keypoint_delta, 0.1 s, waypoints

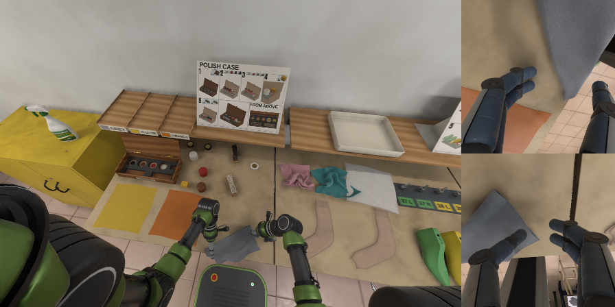R 154 949 204, 0 100 0, 99 0 -15, 31, tips 0 -25 145, 12 24 147, -12 24 147. L -91 990 210, 0 100 0, 5 0 -100, 80, tips 0 87 140, 12 -11 147, -12 -11 147. Base. Camera 1811, 0 80 60, 100 0 0

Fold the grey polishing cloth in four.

R499500499496500501505499501t500500500i500500500m500500500 L502472501505500496494500504t500504498i500500499m500500500 B500499500
